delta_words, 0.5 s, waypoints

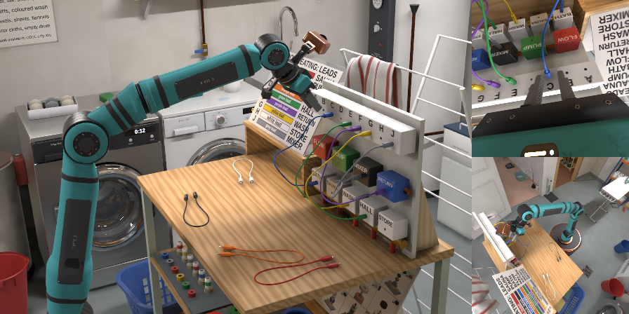R 203 564 1809, 55 79 28, -45 0 89, 29. Camera 932, -2 37 93, 100 4 0

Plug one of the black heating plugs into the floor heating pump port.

R left 103 down 81 away 49 tipnear 1 ccw 19
